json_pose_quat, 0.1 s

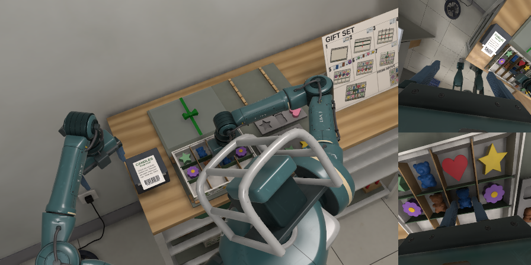R 394 -220 899, 0 0 -100, -32 -95 0, 35. L 477 158 1189, 0 0 -100, 0 -100 0, 110. Base. Camera -156 323 2147, 46 -36 -81, -69 -72 -7
{"right": {"position": [0.394, -0.220, 0.899], "rotation": [0.002, -0.987, 0.161, 0.000], "gripper": 0.035}, "left": {"position": [0.477, 0.158, 1.189], "rotation": [0.000, 1.000, 0.001, 0.000], "gripper": 0.110}, "base": [0.000, 0.000, 0.000]}

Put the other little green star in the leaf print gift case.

{"right": {"position": [0.394, -0.221, 0.918]}}
